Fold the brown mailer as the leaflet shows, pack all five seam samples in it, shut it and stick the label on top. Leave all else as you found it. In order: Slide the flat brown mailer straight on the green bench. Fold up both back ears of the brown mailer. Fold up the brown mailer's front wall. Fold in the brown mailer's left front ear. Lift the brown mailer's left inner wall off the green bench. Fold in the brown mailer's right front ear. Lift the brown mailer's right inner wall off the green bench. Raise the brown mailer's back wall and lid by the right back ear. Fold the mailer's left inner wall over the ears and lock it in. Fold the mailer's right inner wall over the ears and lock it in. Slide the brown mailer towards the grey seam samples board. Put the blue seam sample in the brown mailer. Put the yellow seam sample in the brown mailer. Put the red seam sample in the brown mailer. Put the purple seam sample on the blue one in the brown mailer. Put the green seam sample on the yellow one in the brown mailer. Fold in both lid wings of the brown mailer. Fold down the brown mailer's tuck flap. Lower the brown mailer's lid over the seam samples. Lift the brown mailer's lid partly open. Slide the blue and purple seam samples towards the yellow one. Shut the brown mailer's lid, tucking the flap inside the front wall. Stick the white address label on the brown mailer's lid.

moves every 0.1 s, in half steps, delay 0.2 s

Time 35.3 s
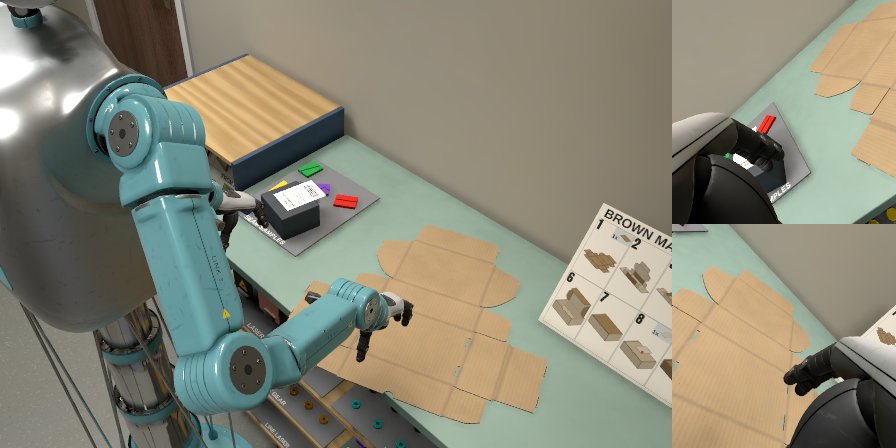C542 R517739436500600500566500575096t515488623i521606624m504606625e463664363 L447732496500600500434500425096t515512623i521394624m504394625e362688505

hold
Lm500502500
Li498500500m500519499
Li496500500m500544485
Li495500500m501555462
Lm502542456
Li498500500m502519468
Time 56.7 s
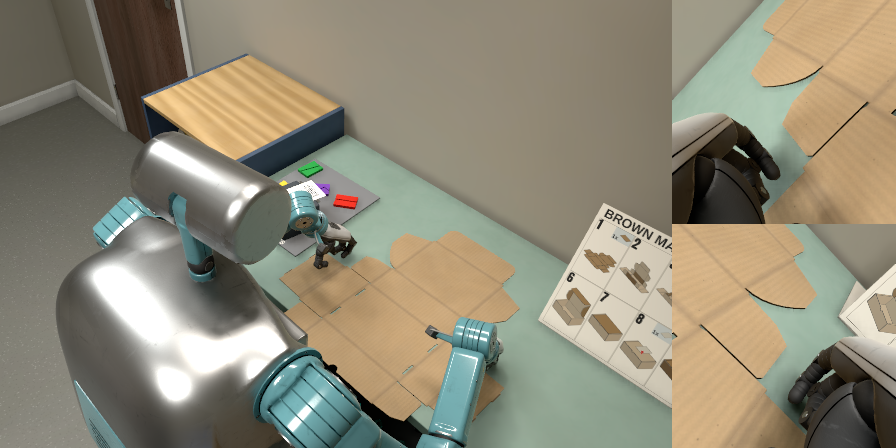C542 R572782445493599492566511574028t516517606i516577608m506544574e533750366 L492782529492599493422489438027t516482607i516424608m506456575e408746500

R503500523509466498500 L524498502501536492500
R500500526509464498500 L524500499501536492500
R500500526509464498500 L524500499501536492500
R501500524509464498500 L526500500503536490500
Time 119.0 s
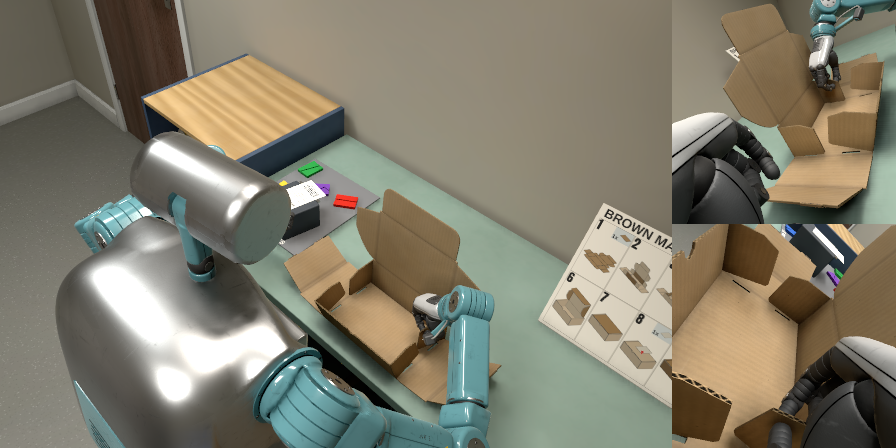C542 R543775466501600501458500591000t517537606i520550607m506546562e543740376 L459758524522592467404526509027t516482606i516424608m506457574e372732501

Lt499521517i502476516m498470545
Lt497525511i504477509m498448542
Lt498518503i505488501m499448524
Lt499510499i503496499m500468508
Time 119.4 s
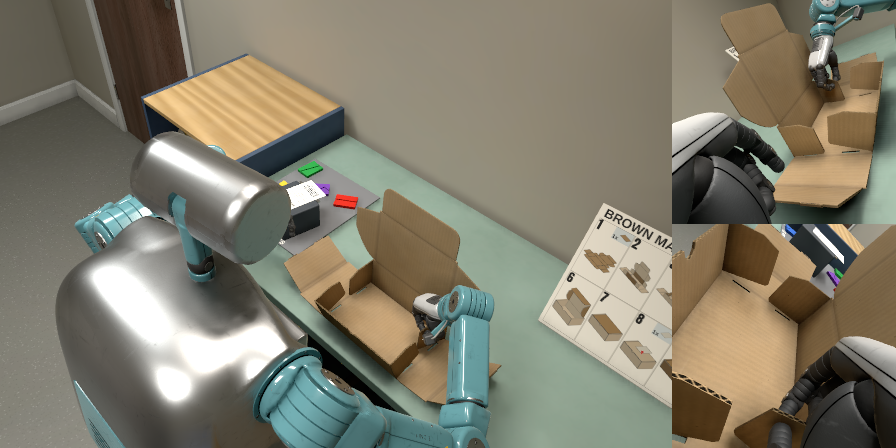C542 R543775466501600501458500591000t517537606i520550607m506546562e543740376 L459758524521592467404526509072t516502624i518398625m504432619e372732501

Lm500482500
hold
hold
L498506501498498501500i501500500m501500500
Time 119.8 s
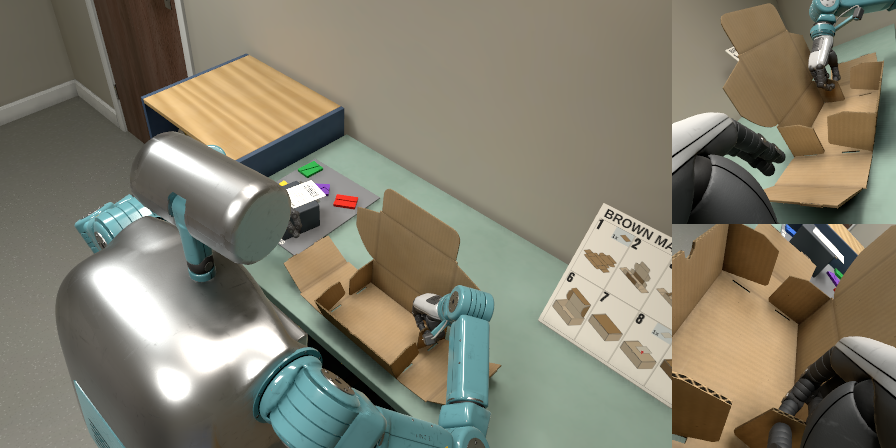C542 R543775466501600501458500591000t517537606i520550607m506546562e543740376 L459758524521592467404526509096t515512623i521397625m504396626e372732501

L488522507488490504500t500495501i500504500m500505500
L479540512478482507500i500504500
L479556512475480510500t500494501i500502500m500505500
L483564508475482510500t500495501i500498499m500505500
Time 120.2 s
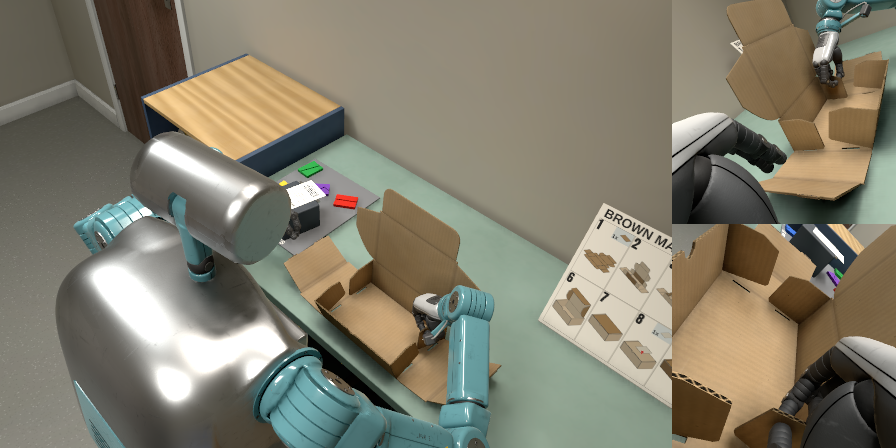C542 R543775466501600501458500591000t517537606i520550607m506546562e543740376 L456762525521589461403523501093t515508624i521402627m504398625e371733500

L494574499478488507500t500496500
L505578491481492505500t500499500i500494498m500501500
L523550474488496504500t500493501i500496499m500501500
Rt504517491i504484484 L538512460498498501500t500499500i500493498
